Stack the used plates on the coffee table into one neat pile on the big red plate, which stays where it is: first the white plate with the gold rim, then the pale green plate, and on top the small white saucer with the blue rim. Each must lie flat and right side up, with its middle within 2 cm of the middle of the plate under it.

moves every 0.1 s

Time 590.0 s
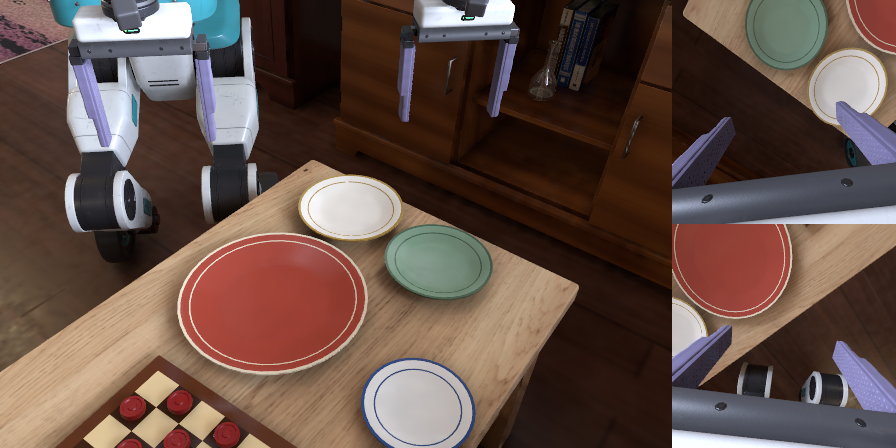C541 R438614427501600497401500488128e367540436 L547617452505600504401506488128e548561530

L500500500500500500460
L499502501499499501460
L498504502498498502460
L496506504497497504500
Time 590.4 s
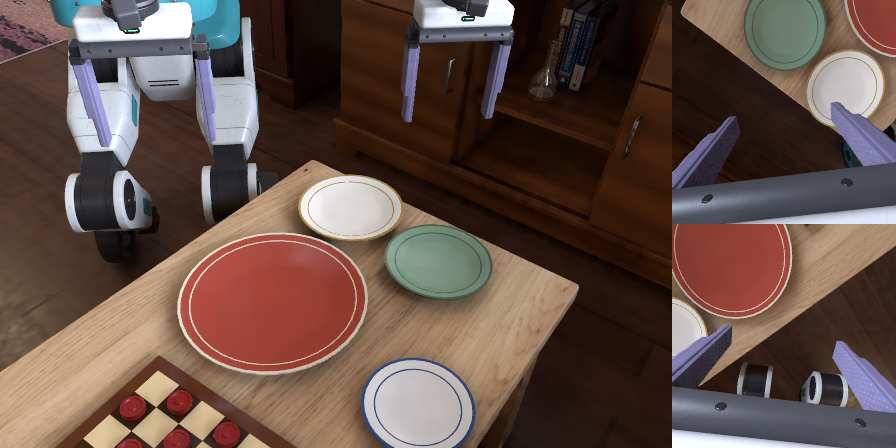C541 R438614427501600497401500488128e367540436 L546618452503600502401503486104e547563532

L494509506496495506460
L492513508495493508460
L490515509493492510460
L490516509492491510464
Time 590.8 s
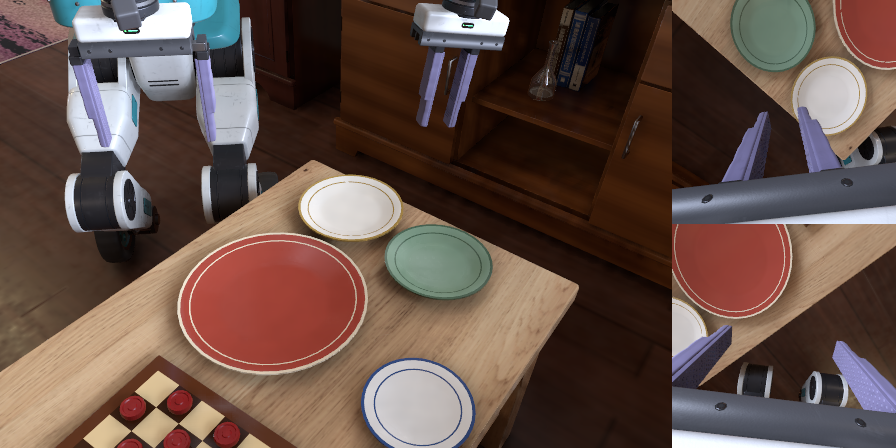C541 R438614427501600497401500488128e367540436 L543624457490599492404488476025e542574540

L490517510493491510500
L490516509493491510500
L490516509492491510500
L490515509492491511500
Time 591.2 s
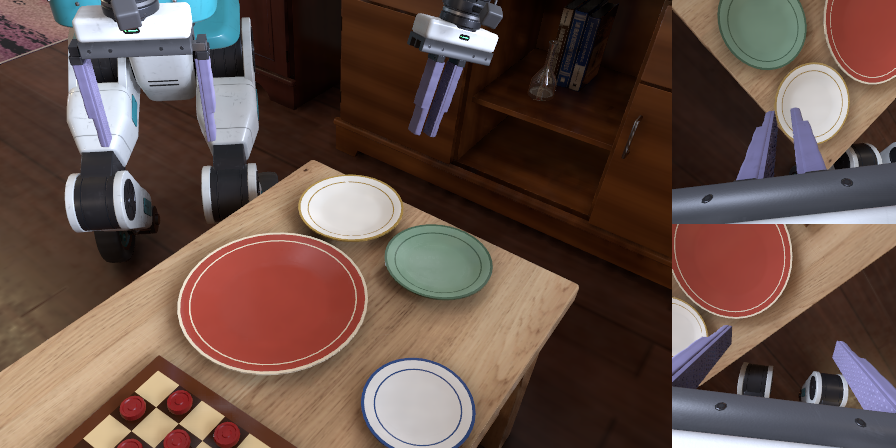C541 R438614427501600497401500488128e367540436 L540631462477595478411470465018e531586550

L490515509493491511500
L490515509493491510500
L490515510492491510500
L491514510492491510500
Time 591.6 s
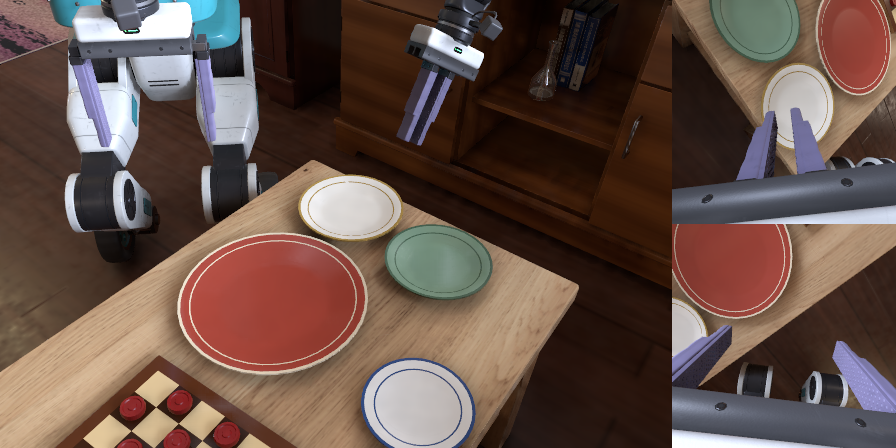C541 R438614427501600497401500488128e367540436 L536638467466587463423452458018e519595559

L492514510493491510500
L492514510493491511500
L491514510492491511500
L492513510492491510500
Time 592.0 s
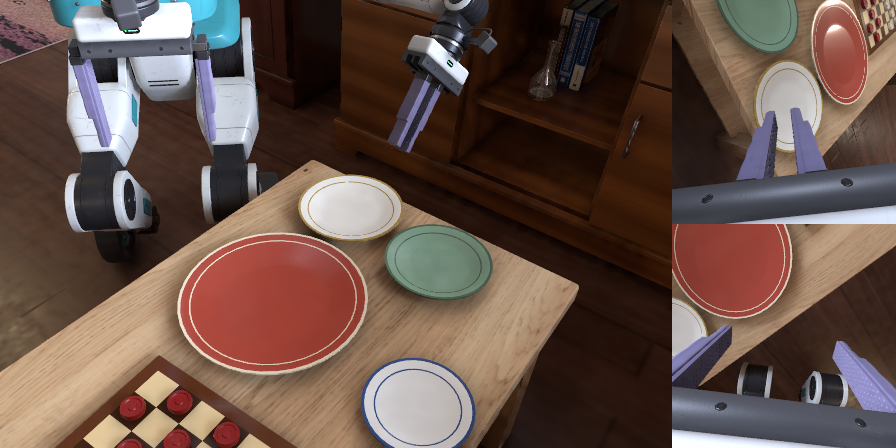C541 R438614427501600497401500488128e367540436 L533645472459575448438435455018e506600565

L492513510492491510500
L493514510492491511500
L493514510493491511500
L493513510493491510500
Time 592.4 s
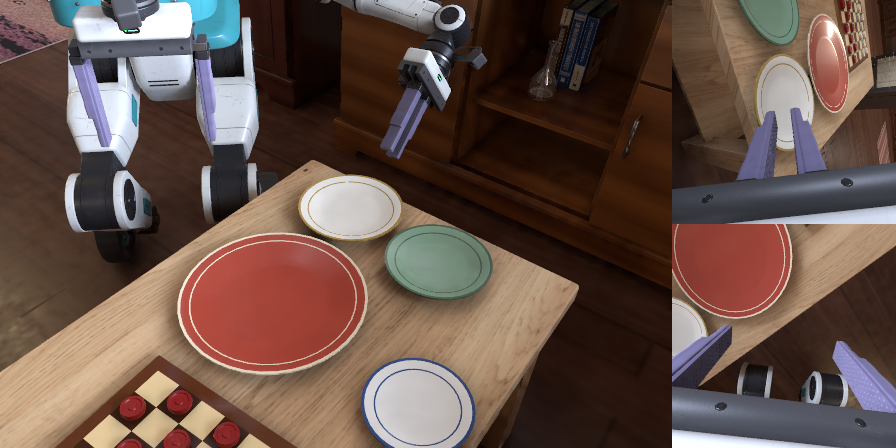C541 R438614427501600497401500488128e367540436 L530652477456561434456422456018e494604567

L492514510492491510500
L492515510492491510500
L492514510492491510500
L493512510493492510500
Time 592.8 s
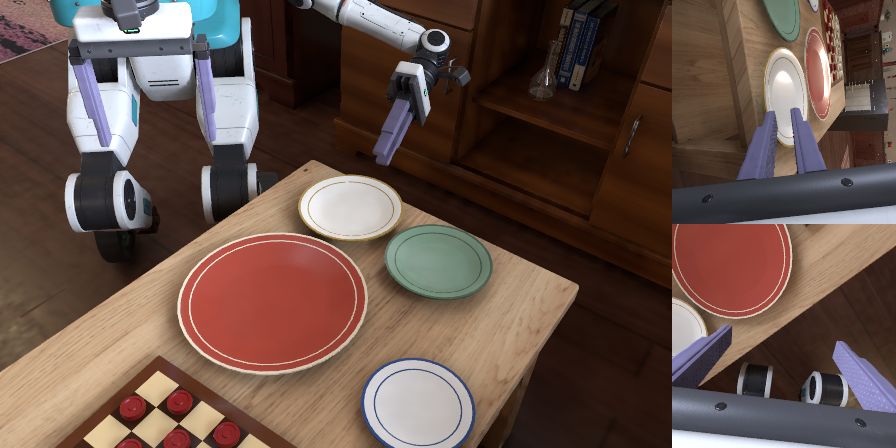C541 R438614427501600497401500488128e367540436 L526659482458545422475411462018e484607566

L494510509495494509500
L496508507496495506500
L497506505497496504500
L498504503498498503500
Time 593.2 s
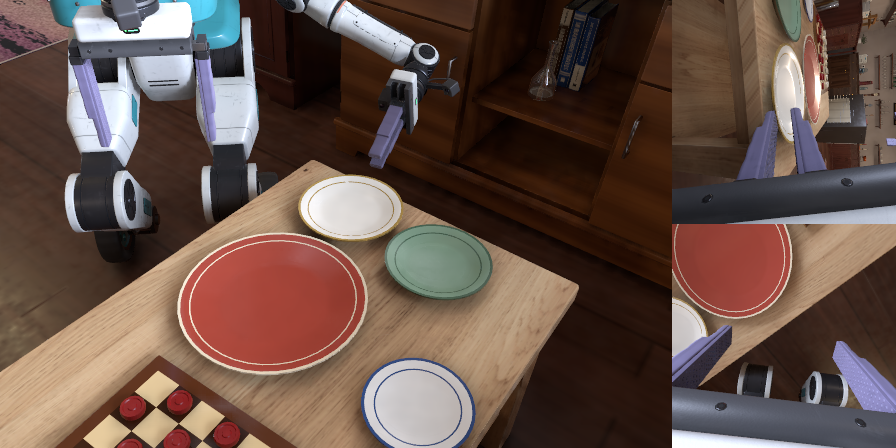C541 R438614427501600497401500488128e367540436 L524662485460537416485407466018e480608565

hold
hold
hold
L499502498
L498503497
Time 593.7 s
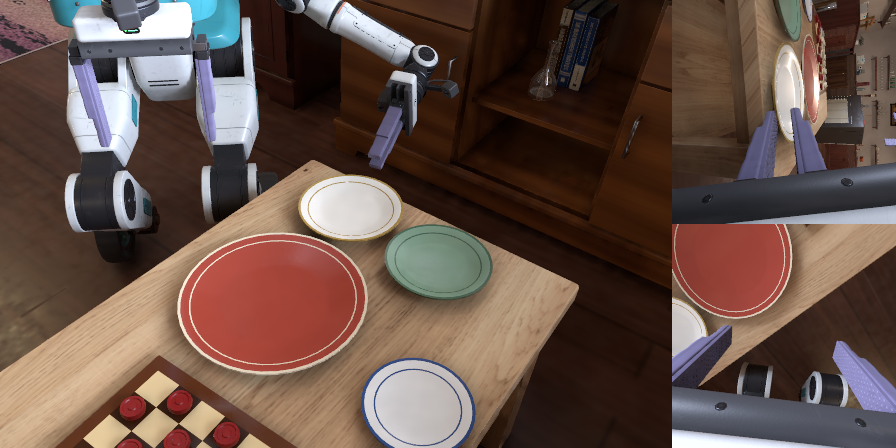C541 R438614427501600497401500488128e367540436 L524663485459536416486407467018e480608565

L497504494
L497506492
L496507492
L496506492
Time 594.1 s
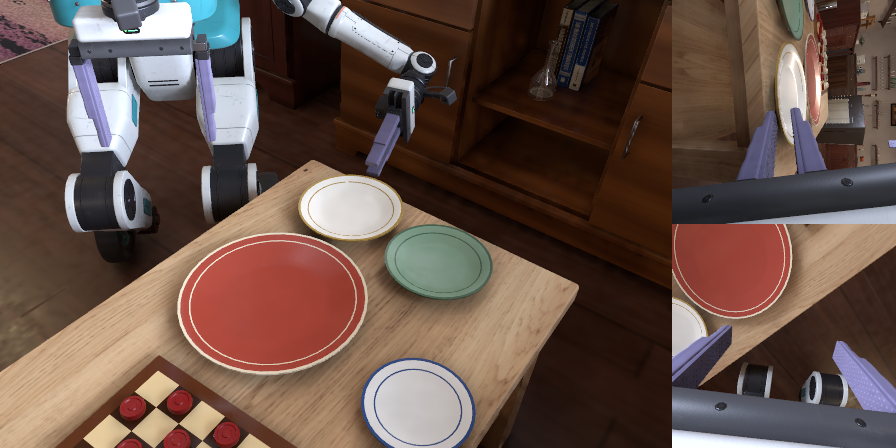C541 R438614427501600497401500488128e367540436 L523665482459536416486407467018e480610563

L496505492
L496503491
L496502490
L496500490
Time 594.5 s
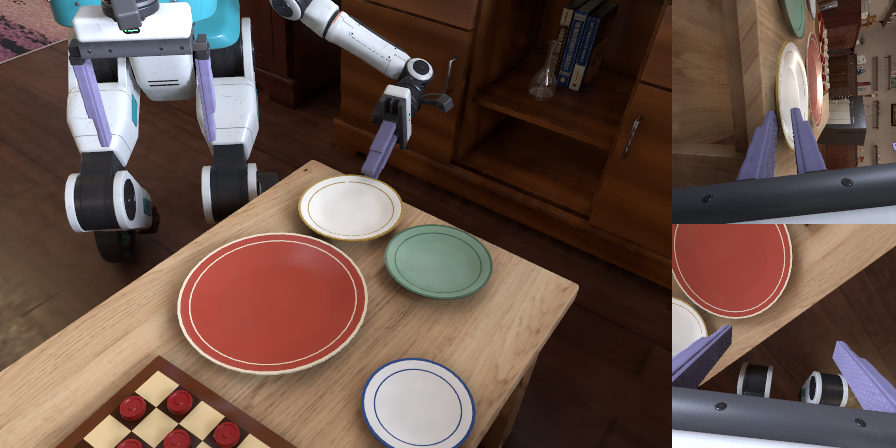C541 R438614427501600497401500488128e367540436 L521667478459536416486407467018e479611561

L497500492
L498501494
hold
L499500499
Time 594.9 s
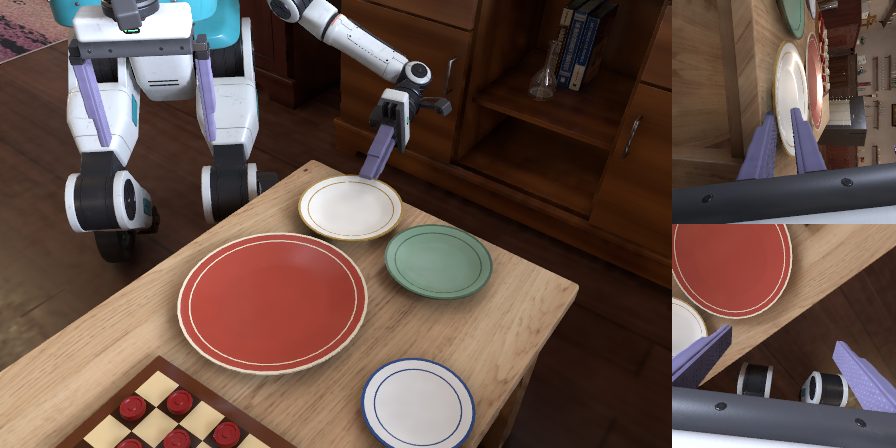C541 R438614427501600497401500488128e367540436 L520667476459536416486407467018e479611560

hold
hold
L500500500500500500482
hold
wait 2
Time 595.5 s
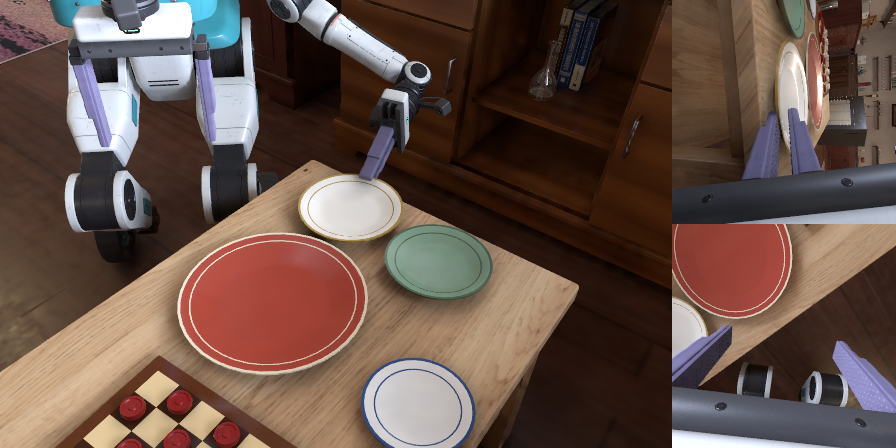C541 R438614427501600497401500488128e367540436 L520667476459536416486407466004e478611560

hold
L500499500
hold
hold
hold
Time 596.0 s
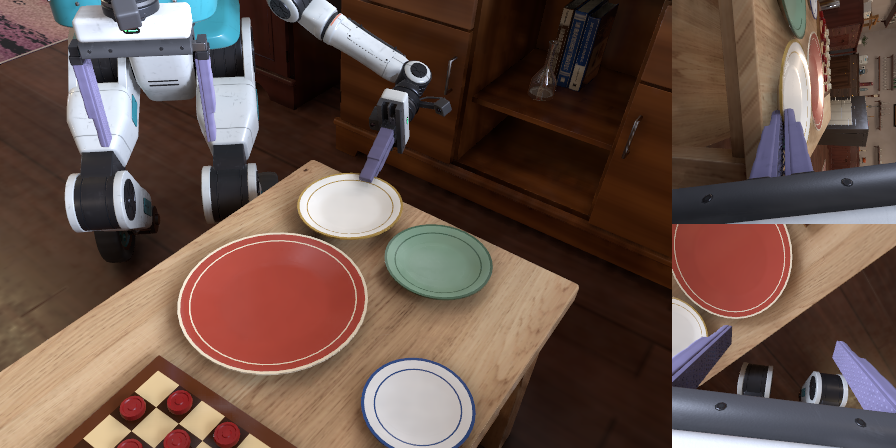C541 R438614427501600497401500488128e367540436 L520667476460537416486407466003e478611560

L500496499
L499492499
L499488498
L499484497
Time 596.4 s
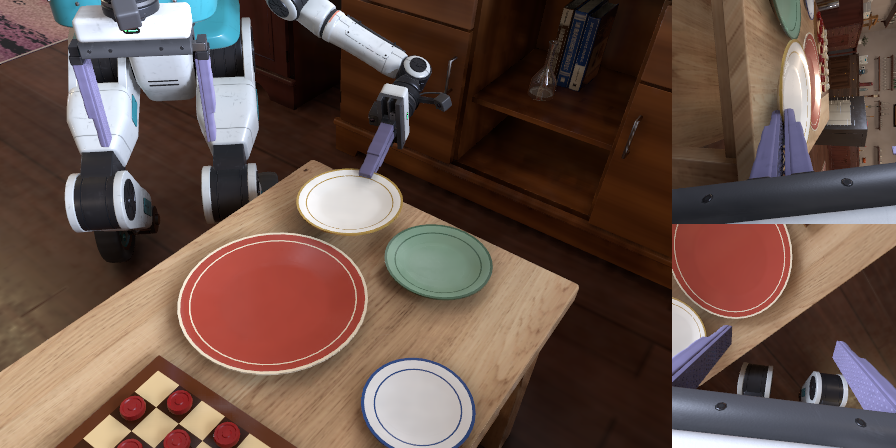C541 R438614427501600497401500488128e367540436 L519663475460537416486407466003e477611561

L498481496
L497480495
L496483491
L494488488
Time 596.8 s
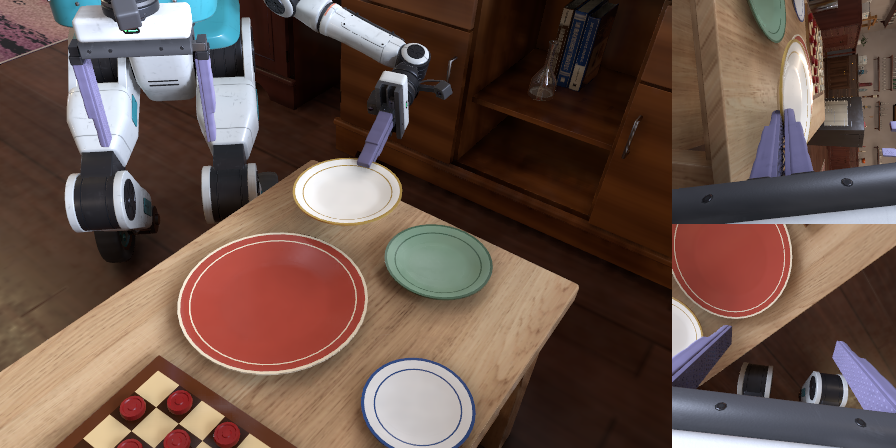C541 R438614427501600497401500488128e367540436 L518656472460537416486407465003e475610563

L491493483
L489496480
L488498479
L489499480
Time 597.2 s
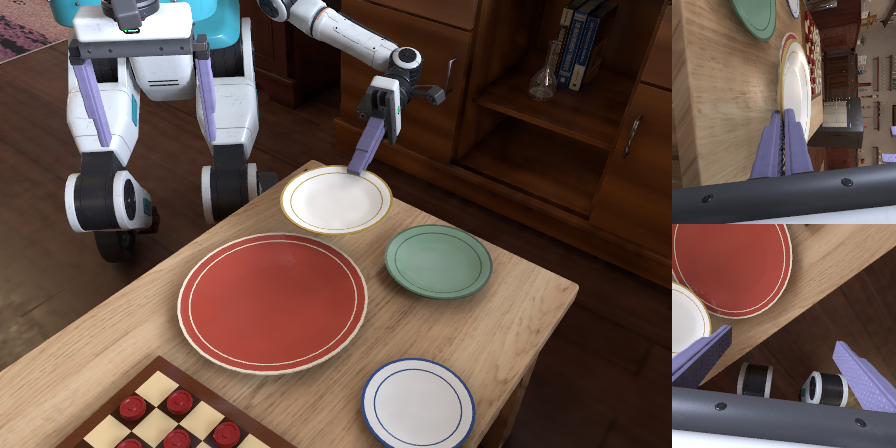C541 R438614427501600497401500488128e367540436 L513655463460537416486407466003e473611560

L489499480
L489499480500500500500
L488498479
L488498479
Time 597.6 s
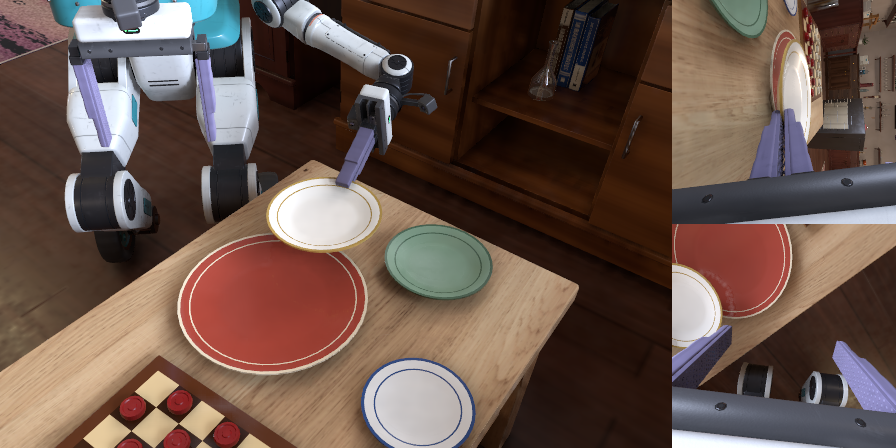C541 R438614427501600497401500488128e367540436 L508655454460538417485408465003e471613557

L488499479
L489499479499500500500
L488499480
L488499480e500502495
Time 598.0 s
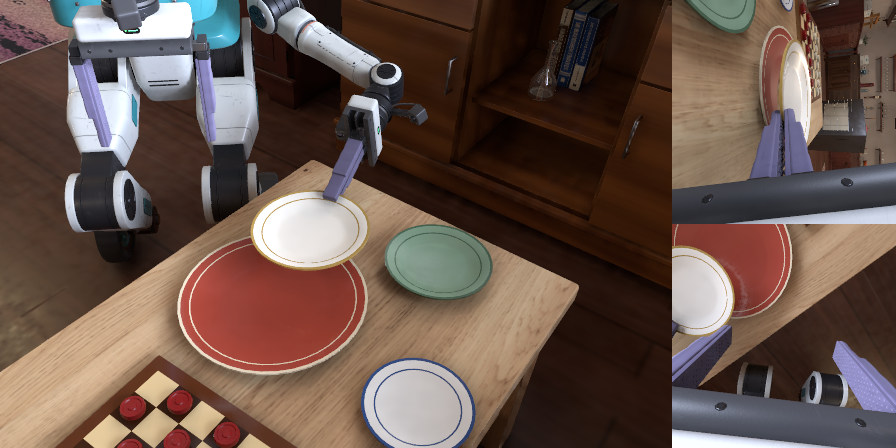C541 R438614427501600497401500488128e367540436 L503655445460538417485408465003e469614552

L488499480500500500500e506501499
L488499480e504502496
L488499480
L488499480
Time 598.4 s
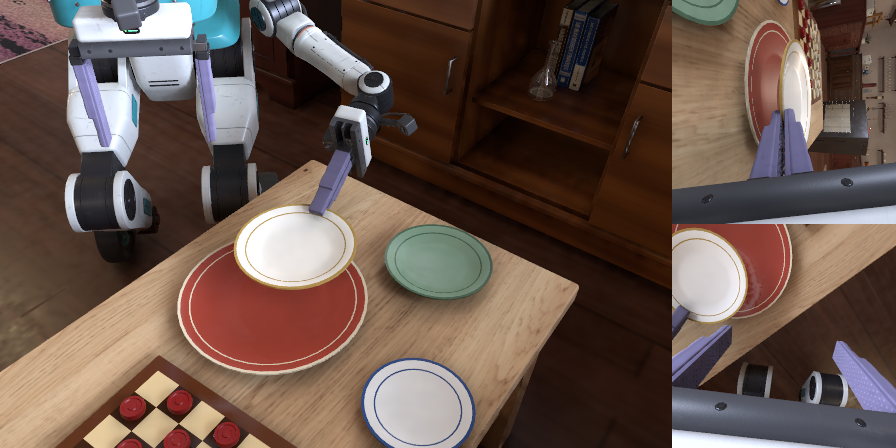C541 R438614427501600497401500488128e367540436 L498655436460539417485408464003e471615550

L488500480
L490502481500500500500
L491505482
L491508484500500500500
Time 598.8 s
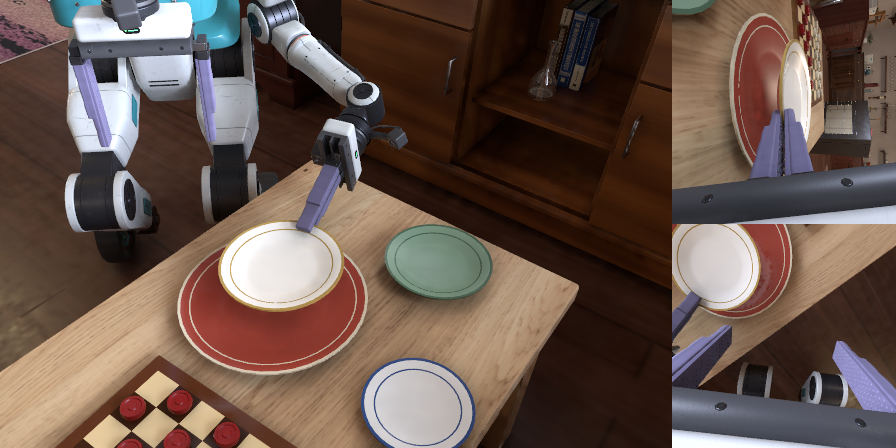C541 R438614427501600497401500488128e367540436 L493657428460540417485408463003e470617545

L493509487500500500500e504501493
L495510490e510500498
L497508493500500500500
L497506495
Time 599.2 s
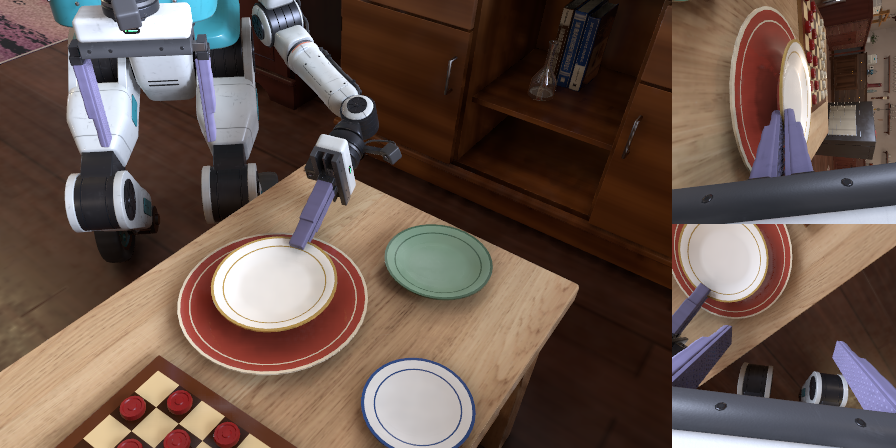C541 R438614427501600497401500488128e367540436 L491661424460541418484409462003e472617542

L499502498500500500500
hold
L500499500
hold
hold
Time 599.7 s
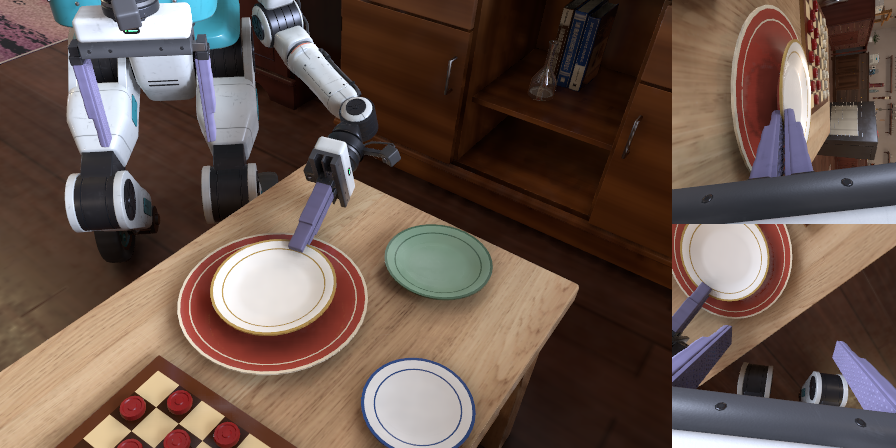C541 R438614427501600497401500488128e367540436 L491662423460542418484409461003e472618542

L500500500
L499501499
L499502499
L499502499
